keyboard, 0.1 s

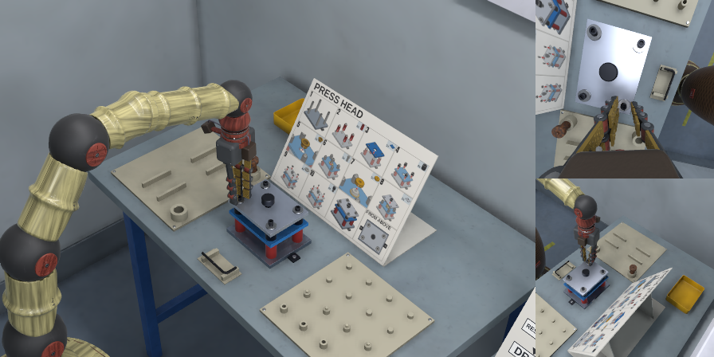R -87 1344 1510, 0 100 0, -55 0 -84, 25. Base. Camera 1470, -1 65 76, 100 1 0

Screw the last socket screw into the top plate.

> r3 q5
